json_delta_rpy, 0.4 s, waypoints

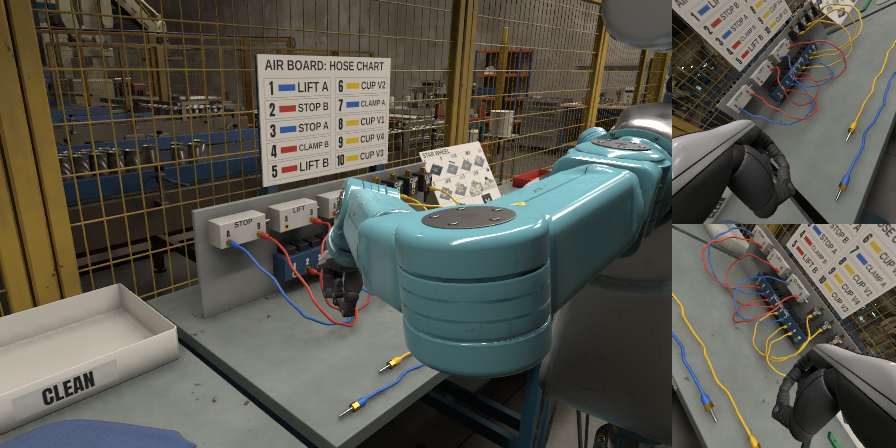R 353 -344 188, 4 -8 -100, 96 27 2, 0, tips 17 42 106, 20 51 107, 7 45 63. L 356 334 188, 0 1 -100, -93 37 0, 0, tips 16 -42 106, 19 -50 108, 7 -45 63. Base. Camera -101 801 541, 68 -67 -30, -70 -71 0

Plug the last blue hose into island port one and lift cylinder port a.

{"right": {"position": {"x": -12.2, "y": 11.3, "z": -99.9}, "rotation": {"roll": 4.0, "pitch": 1.7, "yaw": -13.2}, "thumb": {"thumb_x": 2.0, "thumb_y": 13.0, "thumb_z": -9.0}, "index": {"index_x": 2.0, "index_y": -11.0, "index_z": -8.0}, "middle": {"middle_x": 0.0, "middle_y": 0.0, "middle_z": 3.0}}, "left": {"position": {"x": 0.8, "y": -4.6, "z": -99.7}, "rotation": {"roll": -0.4, "pitch": -0.1, "yaw": 12.9}, "thumb": {"thumb_x": 3.0, "thumb_y": -11.0, "thumb_z": -7.0}, "index": {"index_x": 2.0, "index_y": 10.0, "index_z": -8.0}, "middle": {"middle_x": 0.0, "middle_y": 0.0, "middle_z": 2.0}}, "base": {"forward": 0.2, "left": 0.1, "turn_left": 0.0}}
